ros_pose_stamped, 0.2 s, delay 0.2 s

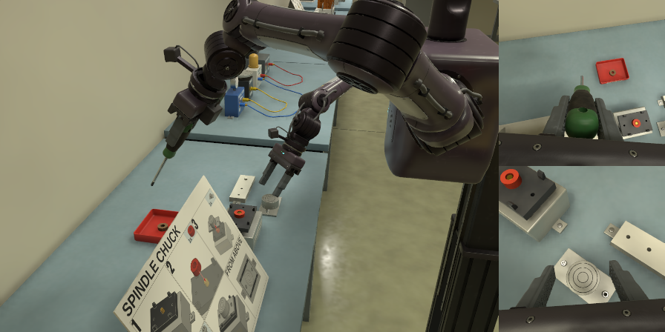R 432 -172 70, 43 36 -82, 65 -76 0, 70. L 562 196 375, 52 -14 -84, -26 -96 0, 31. Base. Camera 240 1004 741, 19 -87 -45, -98 -21 0
right_pose: {position: {x: 0.4318, y: -0.1718, z: 0.0703}, orientation: {x: -0.897, y: -0.328, z: -0.279, w: 0.101}}
right_gripper: {position: 0.0696}
left_pose: {position: {x: 0.5617, y: 0.1962, z: 0.3754}, orientation: {x: 0.951, y: -0.127, z: 0.281, w: 0.037}}
left_gripper: {position: 0.0313}
base: {forward: 0.0000, left: 0.0000, turn_left: 0.000}

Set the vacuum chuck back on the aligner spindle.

right_pose: {position: {x: 0.4315, y: -0.1712, z: 0.0576}, orientation: {x: -0.897, y: -0.328, z: -0.279, w: 0.101}}
left_pose: {position: {x: 0.5616, y: 0.1960, z: 0.3757}, orientation: {x: 0.950, y: -0.127, z: 0.281, w: 0.038}}
left_gripper: {position: 0.0000}
